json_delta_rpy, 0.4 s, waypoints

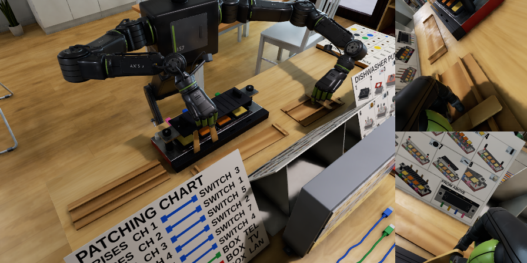R 499 -136 144, -2 18 -98, 99 10 -1, 0, tips 16 38 124, 16 53 126, 7 45 63, -10 43 56, -22 42 51. L 500 381 25, 0 0 -100, -8 100 0, 23, tips 15 -20 124, 16 -73 126, 7 -43 74, -10 -40 66, -22 -40 59. Base. Camera 1064 -454 767, -63 30 -71, 47 88 -5

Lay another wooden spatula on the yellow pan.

{"right": {"position": {"x": -1.0, "y": 2.4, "z": -1.4}, "rotation": {"roll": -1.6, "pitch": -0.9, "yaw": 0.2}, "thumb": {"thumb_x": 2.8, "thumb_y": 12.2, "thumb_z": -4.1}, "index": {"index_x": 2.2, "index_y": -12.8, "index_z": -5.1}, "middle": {"middle_x": 0.0, "middle_y": 0.0, "middle_z": -0.1}, "ring": {"ring_x": -0.4, "ring_y": -0.5, "ring_z": -0.2}, "little": {"little_x": 0.4, "little_y": 0.0, "little_z": -0.1}}, "left": {"position": {"x": 0.0, "y": 0.3, "z": -0.2}, "thumb": {"thumb_x": 0.1, "thumb_y": -0.1, "thumb_z": 0.0}, "middle": {"middle_x": 0.0, "middle_y": 0.0, "middle_z": 0.1}, "ring": {"ring_x": 0.0, "ring_y": 0.1, "ring_z": 0.0}, "little": {"little_x": 0.6, "little_y": -0.1, "little_z": -0.6}}, "base": {"forward": 0.0, "left": 0.1, "turn_left": 0.0}}
